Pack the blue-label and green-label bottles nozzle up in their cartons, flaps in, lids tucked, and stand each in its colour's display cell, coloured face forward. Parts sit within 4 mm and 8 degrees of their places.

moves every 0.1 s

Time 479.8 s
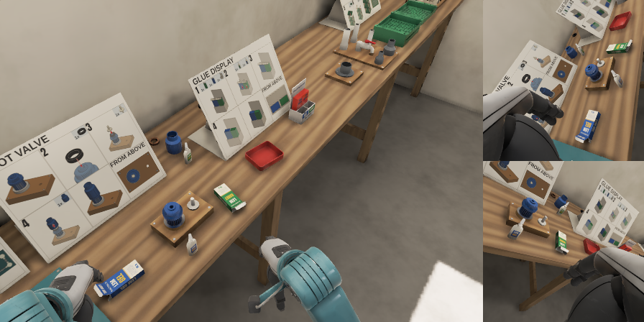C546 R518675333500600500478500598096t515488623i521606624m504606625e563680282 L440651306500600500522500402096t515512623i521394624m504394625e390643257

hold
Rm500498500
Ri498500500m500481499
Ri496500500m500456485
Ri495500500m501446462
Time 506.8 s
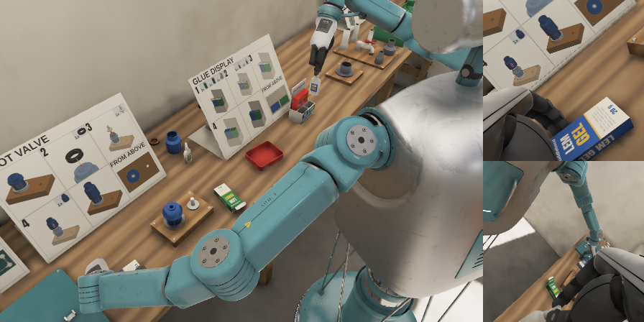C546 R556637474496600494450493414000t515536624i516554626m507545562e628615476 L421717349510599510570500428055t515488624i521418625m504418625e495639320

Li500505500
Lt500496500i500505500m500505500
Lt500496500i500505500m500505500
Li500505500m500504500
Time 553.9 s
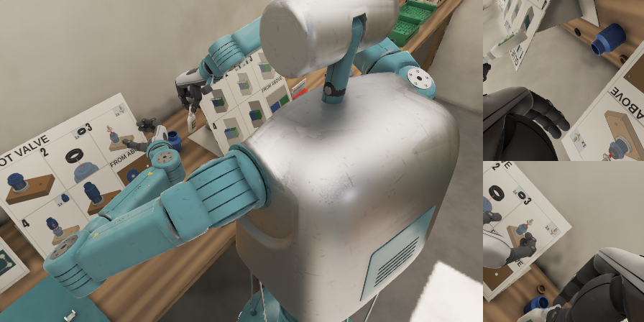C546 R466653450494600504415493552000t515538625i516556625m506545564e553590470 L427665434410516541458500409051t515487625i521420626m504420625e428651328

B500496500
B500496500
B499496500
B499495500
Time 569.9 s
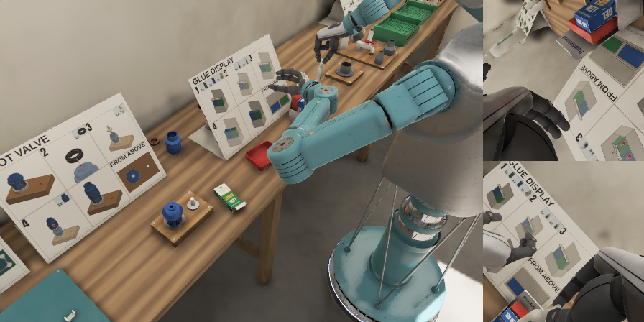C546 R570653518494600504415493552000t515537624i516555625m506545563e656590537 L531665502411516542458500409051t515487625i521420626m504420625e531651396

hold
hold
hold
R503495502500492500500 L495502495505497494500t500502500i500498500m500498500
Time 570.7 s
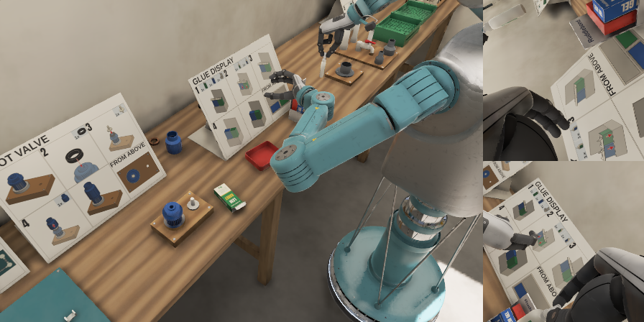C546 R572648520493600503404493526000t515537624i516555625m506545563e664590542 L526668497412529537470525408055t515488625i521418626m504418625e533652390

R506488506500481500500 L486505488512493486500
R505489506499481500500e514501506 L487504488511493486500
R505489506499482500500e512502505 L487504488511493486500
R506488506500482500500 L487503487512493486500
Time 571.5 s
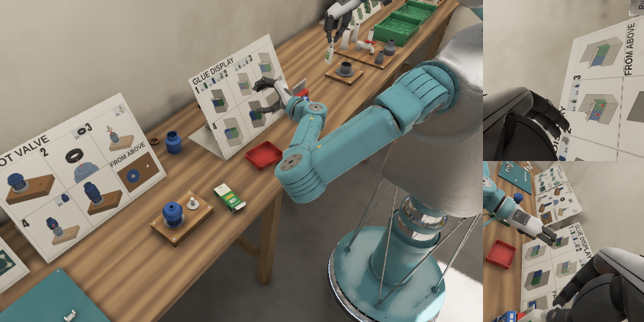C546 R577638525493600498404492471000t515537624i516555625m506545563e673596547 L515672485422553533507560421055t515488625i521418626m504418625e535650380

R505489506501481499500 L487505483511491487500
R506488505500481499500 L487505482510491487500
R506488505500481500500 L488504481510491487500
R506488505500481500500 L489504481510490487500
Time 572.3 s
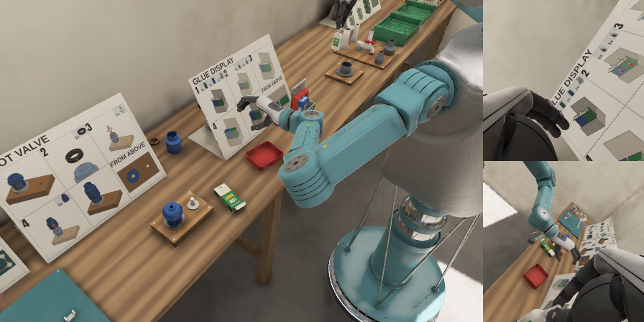C546 R582627529494600495434492425000t515537624i516555625m506545563e667600546 L507677467437572529554567450055t515488625i521418626m504418625e536642371

R505488505500482500500e482497492 L491506471507486488500
R504491504501485499500 L491507471506486488500
R503492502501489500500 L491505471506486488500
R502496501500495500500 L492505470506486487500
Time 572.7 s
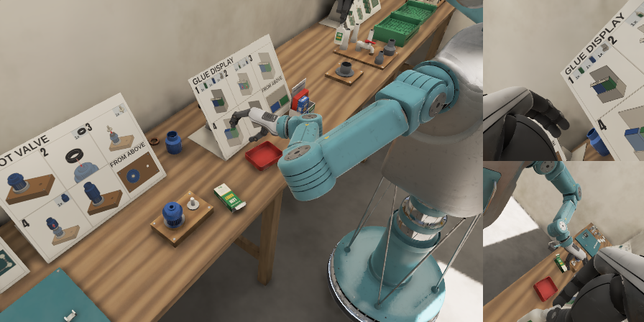C546 R584624530495600494451492413000t515537624i516555625m506545563e661599543 L503680454446580525574560470055t515488625i521418626m504418625e534632368

L493505470506486487500
R500500500500500499500 L492505471506486488500
L491505472506486488500
L492506473505486488500
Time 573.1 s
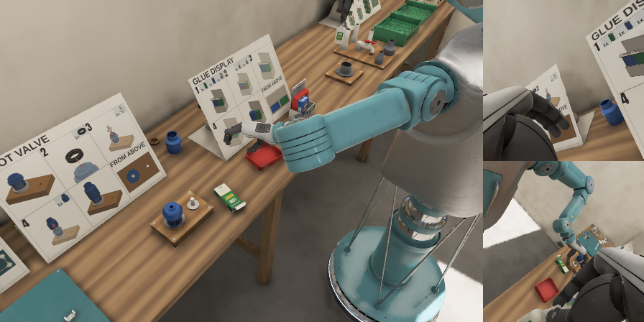C546 R584624531496600494451493413000t515537624i516555625m506545563e660599542 L500683441457587523588546491055t515488625i521418626m504418625e531614369

L493506474504485488500e500472502
L494507475504484488500e501479502
L495508477503484489500e501484501
L497508478502484489500
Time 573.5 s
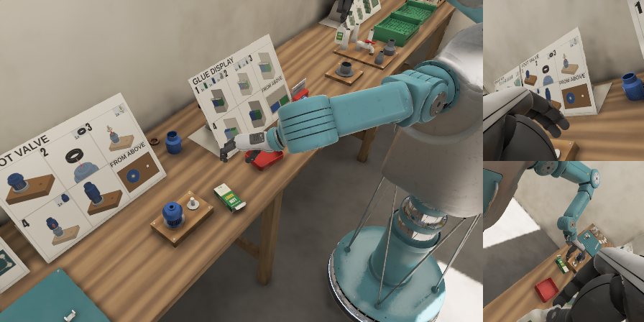C546 R584624531496600494451493413000t515537624i516555625m506545563e660599542 L499686431467593519594530515055t515488625i521418626m504418625e531604370

L498507479501484489500
L498507480501483489500
R500500500 L497509481501483489500
L497509482500484490500
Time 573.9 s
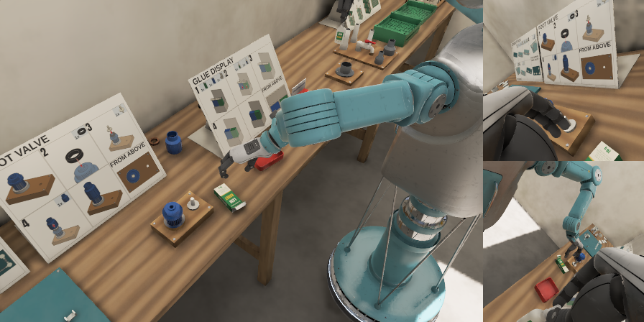C546 R584624531496600494451493413000t515537624i516555625m506545563e660599542 L498690422479597514591514539055t515488625i521418626m504418625e532601370

L498509482500484490500
L499510482501483490500
L499513483500484490500
L498519488500489493500
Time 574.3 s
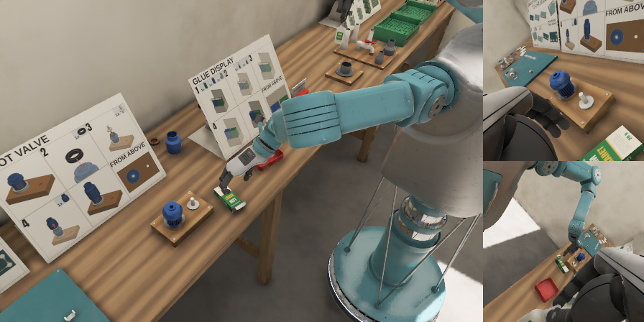C546 R584624531496600494451493413000t515537624i516555625m506545563e660599542 L498695415490599511581502559055t515488625i521418626m504418625e532601370

L498522494500495496500
L500515498
hold
L500500500
hold
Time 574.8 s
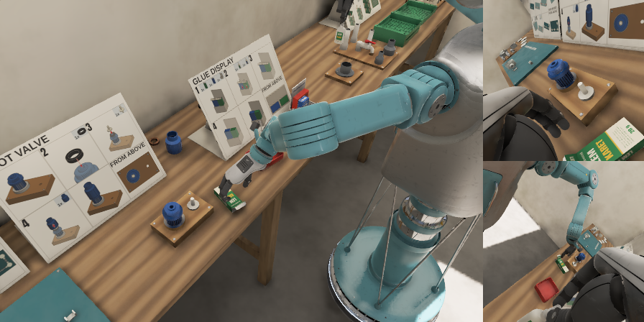C546 R584624531496600494451493413000t515537624i516555625m506545563e660599542 L498700414492599511579500561055t515488625i521418626m504418625e531607369

hold
L497514501
L495528502500499500500
L496533503
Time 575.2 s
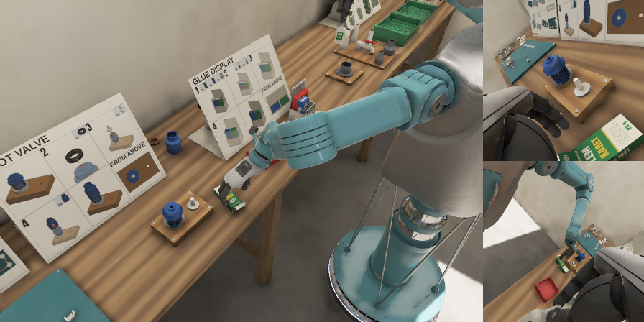C546 R584624531496600494451493413000t515537624i516555625m506545563e660599542 L497706414492599511579500561055t515488625i521418626m504418625e531614368

L498529503
L499522502
L499516501
L500508500
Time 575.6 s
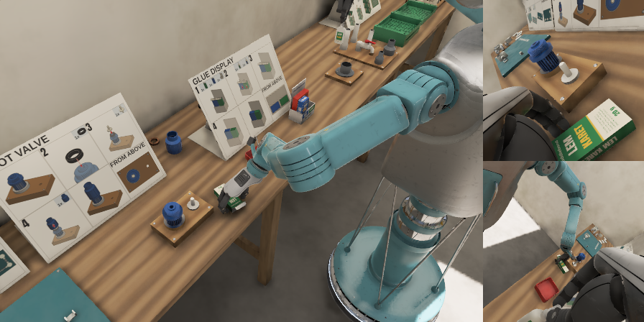C546 R584624531496600494451493413000t515537624i516555625m506545563e660599542 L496716415492599511579500562055t515488625i521418626m504418625e533627368

hold
L500500500
hold
hold
Lt500497500i500503500m500502500
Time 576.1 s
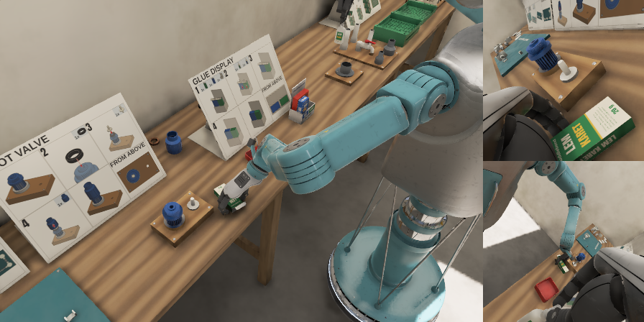C546 R584624531496600494451493413000t515537624i516555625m506545563e660599542 L496717415492599511579500562055t515488625i521418626m504418625e533627368

Lt500495500i500505500m500505500
Lt500495500i500505500
Lt500495500i500505500m500505500
Lt500496500i500505500m500504500
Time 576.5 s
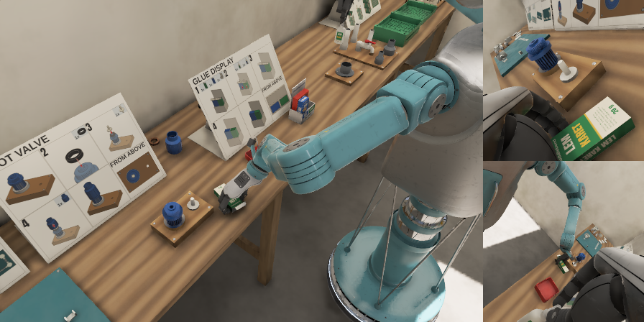C546 R584624531496600494451493413000t515537624i516555625m506545563e660599542 L496717415492599511579500562043t515482625i521425626m504424625e533627368

Lt500496500i500506500m500504500
Lt500496500i500506500m500504500
Lt500495500i500503500m500504501
Lt500501500i500500499m500504501
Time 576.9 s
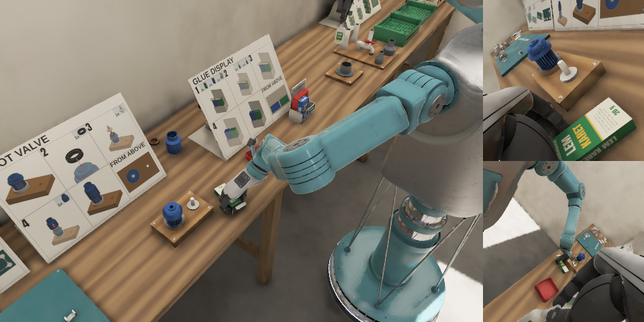C546 R584624531496600494451493413000t515537624i516555625m506545563e660599542 L496717415492599511579500562037t515480625i521428626m504428626e533627368

Lt500496499i500504499m500500499
Lt500491498i500507499m500501499
Lt501485497i500509498m500502498
Li500510498m500504499
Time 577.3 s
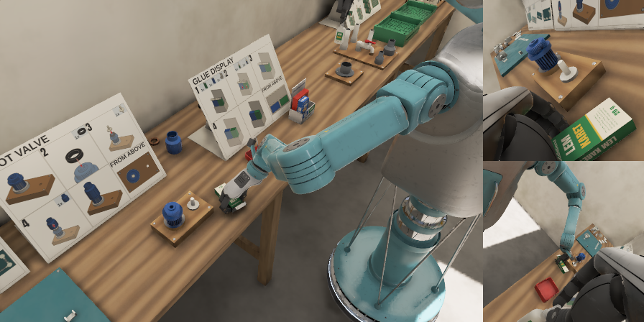C546 R584624531496600494451493413000t515537624i516555625m506545563e660599542 L496717415492599511579500562035t515479624i521430625m504428625e533627368

L500498500
L500485500
L500470500
L503460502501504501500t501486497
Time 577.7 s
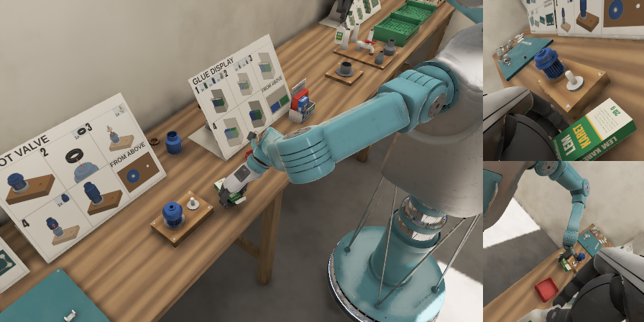C546 R584624531496600494451493413000t515537624i516555625m506545563e660599542 L496708415491599511579500561035t515479624i521430625m504429625e532620368

Rt500508497 L508459507502509502500
L512470513503513503500
L513482518505516503500
L513489520505518503500
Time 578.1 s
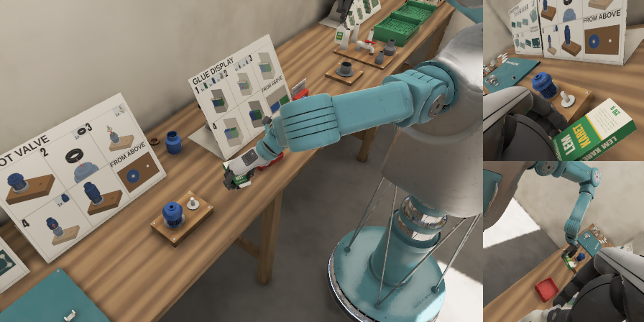C546 R584624531496600494451493413000t515538624i516555625m506545563e660599542 L501697422490598519590501543035t515479624i521430625m504429625e532603370

L513490521505519503500
L513491521505519503500
L513491520505518504500
L513491520505518504500
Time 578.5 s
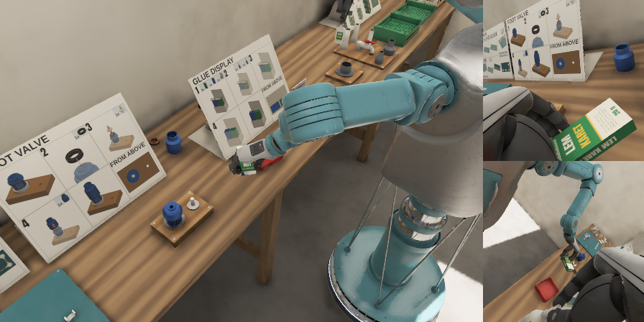C546 R584624531496600494451493413000t515538624i516555625m506545563e660599542 L507693431491596528598504517035t515479624i521430625m504429625e532598370

L513492520505518503500
L513492520506519503500t502487498i499510498m500504499
L513492521506519504500e501494500
L513491521505518504500e500494502
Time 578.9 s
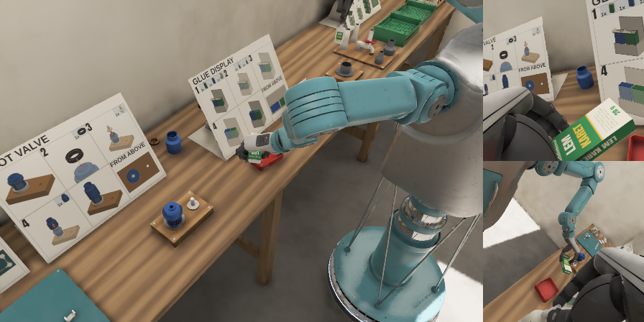C546 R584624531496600494451493413000t515538624i516555625m506545563e660599542 L512689440495593538599510490035t515479624i521430625m504429625e533596370

L512491521505518503500
L512491521505518503500
L512491521505518503500
L512491521506519504500
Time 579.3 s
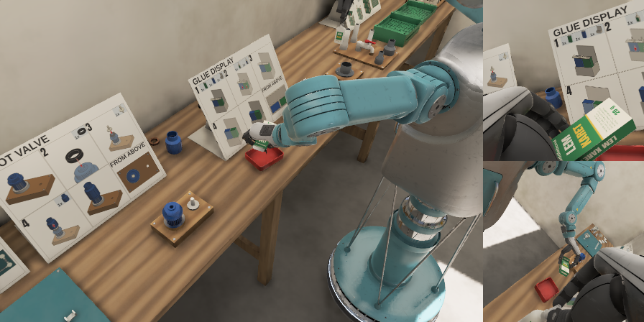C546 R584624531496600494451493413000t515538624i516555625m506545563e660599542 L518685450502590544592516465035t515479624i521430625m504429625e534595370

L511491521506519504500
L512491522505518504500
L513491523505518504500
L513492523506518504500
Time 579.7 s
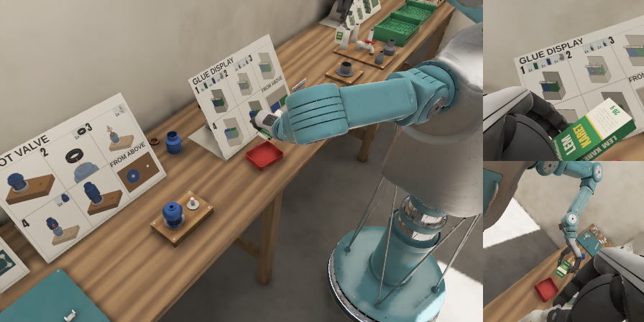C546 R584624531496600494451493413000t515538624i516555625m506545563e660599542 L523681459509586550578525442035t515479624i521430625m504429625e534597368

L513493523507517505500
L514493523507517506500
L514493523507517506500
L514492524507517507500
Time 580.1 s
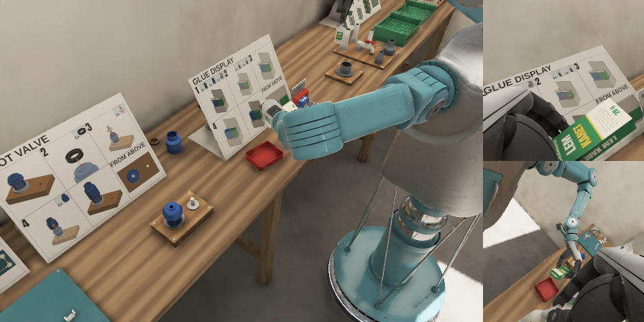C546 R584624531496600494451493413000t515538624i516555625m506545563e660599542 L530678469515582555558538428035t515479624i521430625m504429625e533605367

L514493524508516507500
Rt502508498 L514495525509515508500
L514496526509515508500
L515496527509514509500
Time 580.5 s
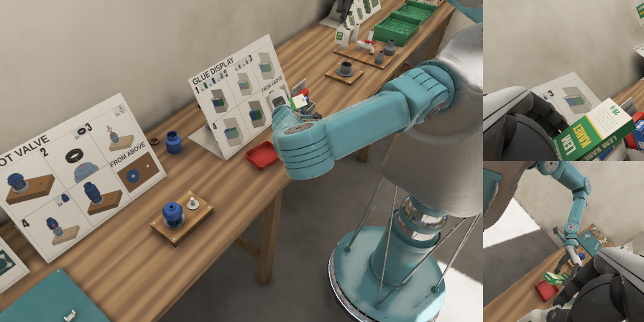C546 R584624531496600494451493413000t515537624i516555625m506545563e660599542 L536675480519577561535553423035t515479624i521430625m504429625e531618368

L515496526509513508500
L510497517506508505500
L503499506502503502500
hold
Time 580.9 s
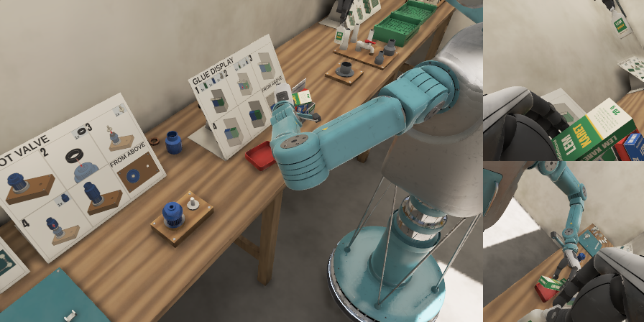C546 R584624531496600494451493413000t515537624i516555625m506545563e660599542 L539674486520574564524560424035t515479624i521430625m504429625e531628371

hold
hold
hold
hold
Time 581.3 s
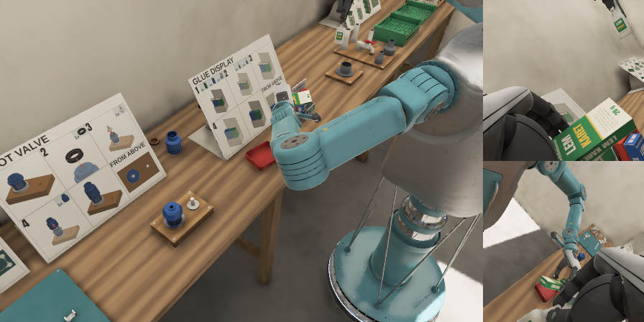C546 R584624531496600494451493413000t515537624i516555625m506545563e660599542 L539674486520574564524560424035t515479624i521430625m504429625e531628371

Le502504498
hold
Le504508496
Le505511496
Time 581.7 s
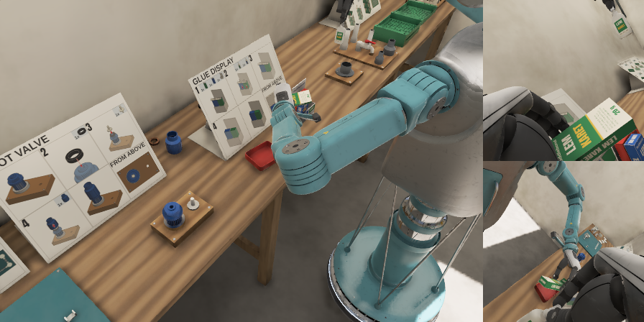C546 R584624531496600494451493413000t515537624i516555625m506545563e660599542 L539674486520574564524560424035t515479624i521430625m504429625e532630370

hold
L501499501501501501500e504510498
L506498510504505504500e512536500
L510497520507510507500e522563508
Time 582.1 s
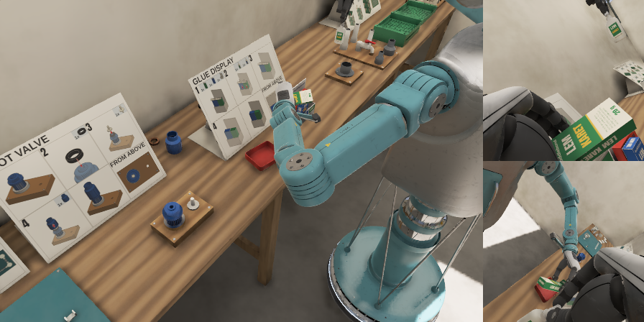C546 R584624531496600494451493413000t515537624i516555625m506545563e660599542 L541674489520572566517564425035t515479624i521430625m504429625e535638369

L513497525509513509500e526568519
L515496526510514509500
L515495526510514509500
L514495527510514510500
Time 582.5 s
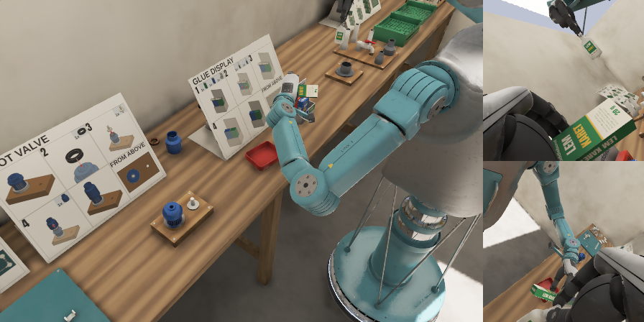C546 R584624531496600494451493413000t515537624i516555625m506545563e660599542 L547672501525566571493575434035t515479624i521430625m504429625e545663380

L514496526510514510500
L515496525510514510500
L515496523510513510500
L514497520510512510500
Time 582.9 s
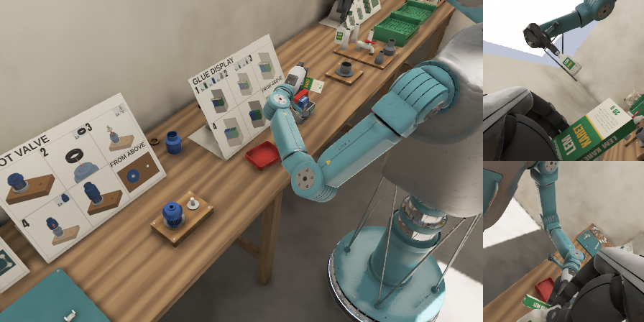C546 R584624531496600494451493413000t515537624i516555625m506545563e660599542 L553670511531559575469581449035t515479624i521430625m504429625e548672396

L513497517511511511500
L513497515511510512500
L513497514511510512500t500487497
L513497512511509512500
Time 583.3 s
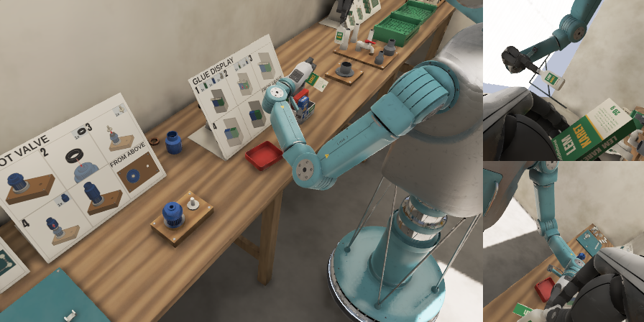C546 R584624531496600494451493413000t515537624i516555625m506545563e660599542 L559668518533551579449580469035t515479624i521430625m504429625e550675408

L513497510511509513500
L513497508512509513500
L512497507512508512500
L512497507512508512500
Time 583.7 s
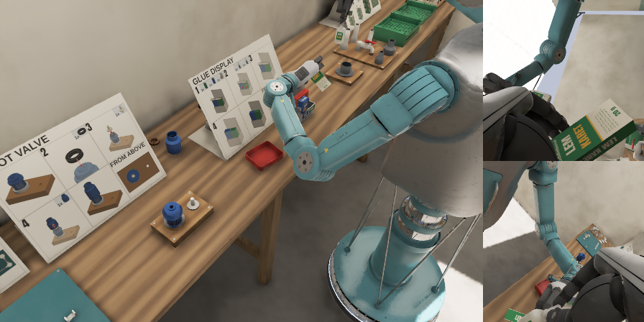C546 R584624531496600494451493413000t515537624i516555625m506545563e660599542 L565667522534543583432572491035t515479624i521430625m504429625e552675415

L512496506512508513500e504499517
L512496505512508513500e503499515
L512496504512508513500e501498513
L511497504512507513500
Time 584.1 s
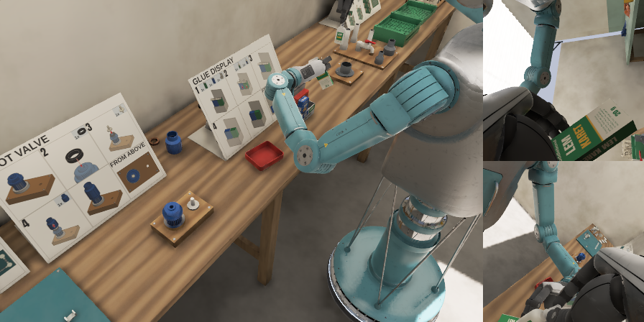C546 R584624531496600494451493413000t515537624i516555625m506545563e660599542 L570665524537534586419557512035t515479624i521430625m504429625e553675422

L511496504512507513500
L512497503512507513500
L512497503512507513500
L511497503512508513500
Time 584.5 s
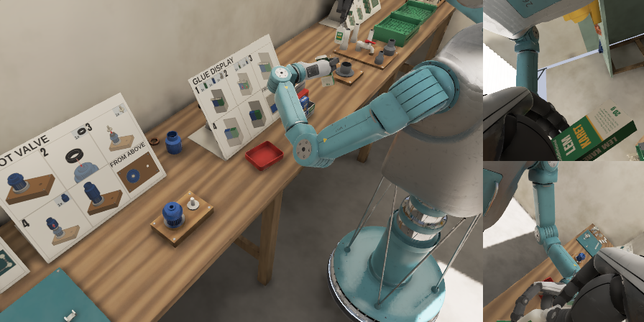C546 R584624531496600494451493413000t515537624i516555625m506545563e660599542 L575663526540526588412537529035t515479624i521430625m504429625e553673426

L511497504512508512500
L511497504512507512500
L511497504513507513500
L511497503512507513500
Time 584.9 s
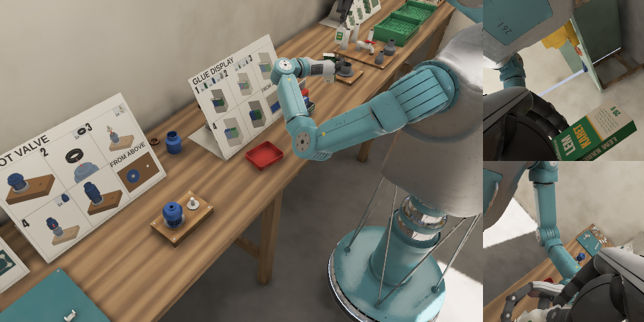C546 R584624531496600494451493413000t515537624i516555625m506545563e660599542 L579662527545518587411516543035t515479624i521430625m504429625e552671431

L509497503510506510500
L507498503507504508500t502486498
L504499502504502504500
hold
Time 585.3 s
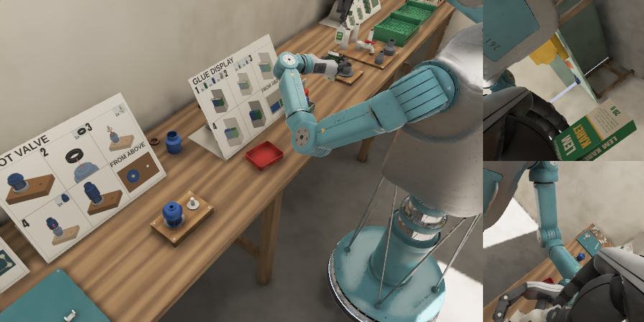C546 R584624531496600494451493413000t515537624i516555625m506545563e660599542 L583660528549514586413500549035t515479625i521430625m504429625e552670434

hold
L499500500500500500500
hold
R499506499501501500500
R498513498501502500500
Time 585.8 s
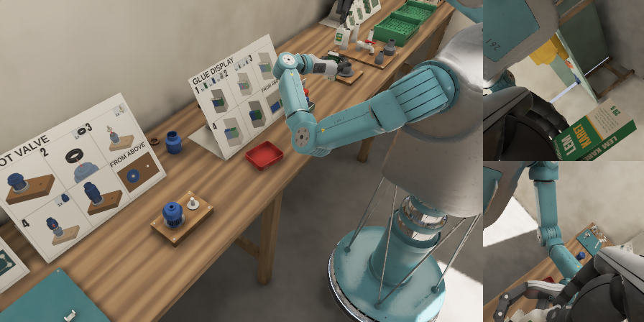C546 R583625530496600495450493414000t515537624i516555625m506545563e660599542 L582660528549514586413500549035t515479625i521430625m504429625e552669434

R498517497501502500500
R498516497501502500500
R498513499
R499511500500501500500
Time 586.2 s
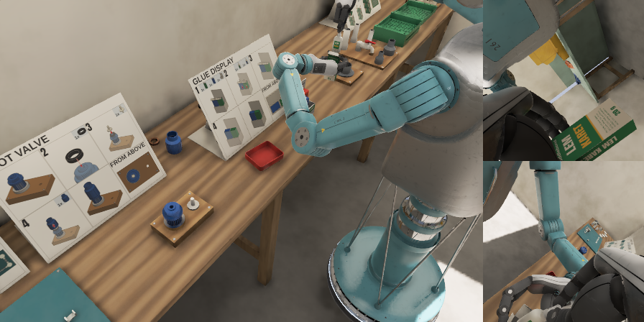C546 R583632530496600496448494415000t515537624i516555625m506545563e661603544 L582660528549514586413500549035t515479625i521430625m504429625e552669434

R500509500
R500509500
R500512500
R500516501
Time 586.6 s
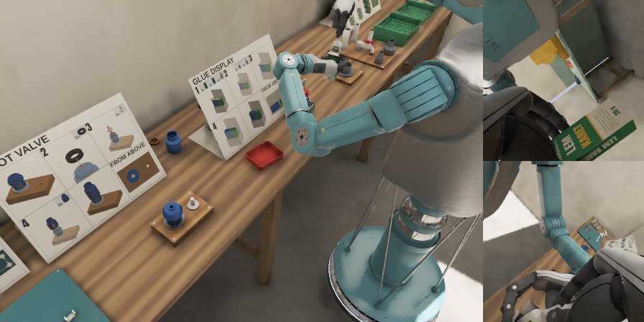C546 R583637530496600496447494415000t515537624i516555625m506545563e662605545 L582660528549514586413500549035t515479625i521430625m504429625e552669434

R500520501e502507502
R500523500
R500524500
R500524500
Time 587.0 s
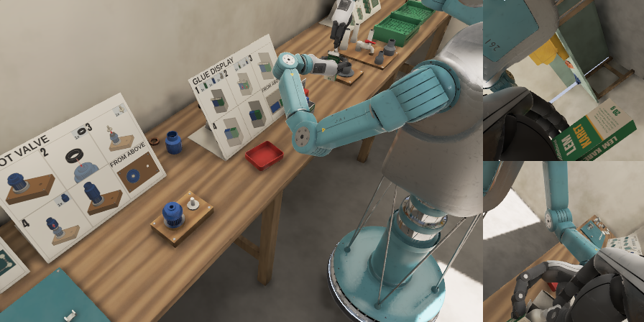C546 R583646530496600496447494415000t515537624i516555625m506545563e663610545 L582661528549514586413500549035t515479625i521430626m504429625e552669434

R500520501
R500515500
R500508500
Rt500509497
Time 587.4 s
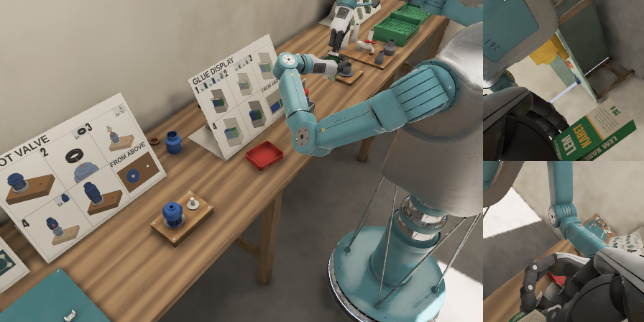C546 R583652530496600496447494415000t515537624i516555625m506545563e664614546 L582660528549514586413500549035t515479625i521430626m504429625e552669434

hold
hold
Rt501504499i501496499
Rt501500500i500499500
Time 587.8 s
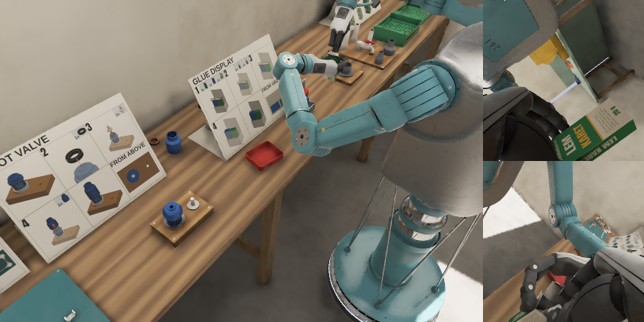C546 R583652530496600496447494415000t515537624i516556626m506545563e664614546 L582660528549514586413500549035t515479625i521430626m504429625e552669434

Rt501499500i500501500
Rt500498500i500501500
Rt500498500i500502500
Rt500498500i500503500
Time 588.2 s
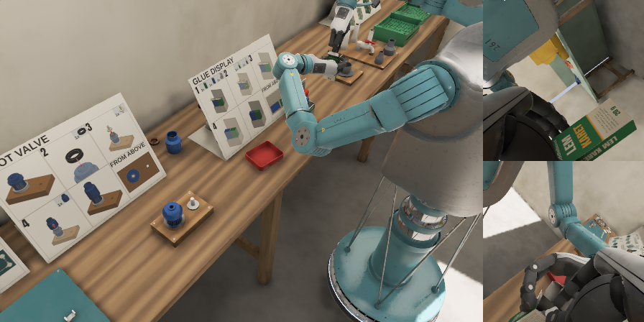C546 R583652530496600496447494415001t515535624i516558626m506545563e664614546 L582660528549514586413500549035t515479625i521430626m504429625e552669434

Rm500500502
Rt500499500
Ri499501500m500497504
Rm500498504
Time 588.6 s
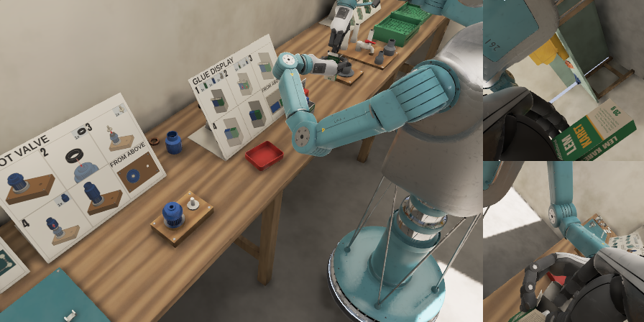C546 R583652530496600496447494415002t515534624i516560626m507543566e664613546 L582660528549514586413500549035t515479625i521430626m504429625e552669434

R500498500
R500494500
R500489500498499501500m500500502
R500485500493497504500m500501504
